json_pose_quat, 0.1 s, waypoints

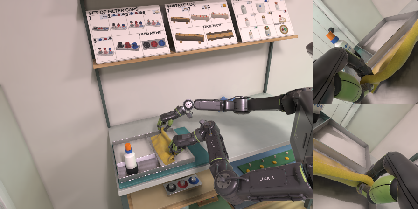R 724 -206 64, 33 22 -92, 77 50 39, 0, tips 20 44 123, 18 57 126, 6 49 123, -10 43 56, -22 42 51. L 591 -42 60, 37 12 -92, -88 -28 -39, 1, tips 14 -39 123, 25 -55 125, 9 -55 125, -10 -43 56, -22 -42 51. Base. Camera 309 729 699, 38 -83 -41, -92 -38 -9
{"right": {"position": [0.724, -0.206, 0.064], "rotation": [0.093, 0.468, 0.861, 0.178], "gripper": 0.000, "thumb": [0.020, 0.044, 0.123], "index": [0.018, 0.057, 0.126], "middle": [0.006, 0.049, 0.123], "ring": [-0.010, 0.043, 0.056], "little": [-0.022, 0.042, 0.051]}, "left": {"position": [0.591, -0.042, 0.060], "rotation": [0.161, -0.791, 0.578, -0.119], "gripper": 0.001, "thumb": [0.014, -0.039, 0.123], "index": [0.025, -0.055, 0.125], "middle": [0.009, -0.055, 0.125], "ring": [-0.010, -0.043, 0.056], "little": [-0.022, -0.042, 0.051]}, "base": [0.000, 0.000, 0.000]}

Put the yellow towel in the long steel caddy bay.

{"right": {"position": [0.719, -0.210, 0.055], "rotation": [0.092, 0.468, 0.861, 0.178], "thumb": [0.020, 0.072, 0.108], "index": [0.020, 0.036, 0.117], "middle": [0.005, 0.038, 0.116], "ring": [-0.010, 0.043, 0.057], "little": [-0.021, 0.042, 0.052]}, "left": {"position": [0.588, -0.045, 0.052], "rotation": [0.169, -0.790, 0.576, -0.122], "gripper": 0.000, "thumb": [0.020, -0.070, 0.107], "index": [0.020, -0.038, 0.117], "middle": [0.005, -0.040, 0.116], "ring": [-0.010, -0.043, 0.057]}, "base": [0.000, 0.000, 0.001]}
